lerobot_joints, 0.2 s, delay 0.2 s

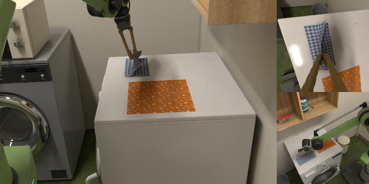R joints -64 36 121 -12 84 -26, 450 707 919, 21 0 -98, 98 1 21, 2. Torso joints 180. Camera 501 -600 1414, -2 89 -46, 100 0 -5
{"j1.pos": -63.7, "j2.pos": 36.0, "j3.pos": 121.1, "j4.pos": -11.6, "j5.pos": 84.3, "j6.pos": -26.1, "grip.pos": 2, "t1.pos": 180.3}

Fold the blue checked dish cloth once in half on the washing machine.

{"j1.pos": -62.7, "j2.pos": 38.2, "j3.pos": 123.2, "j4.pos": -12.2, "j5.pos": 83.9, "j6.pos": -26.7, "grip.pos": 0, "t1.pos": 180.2}
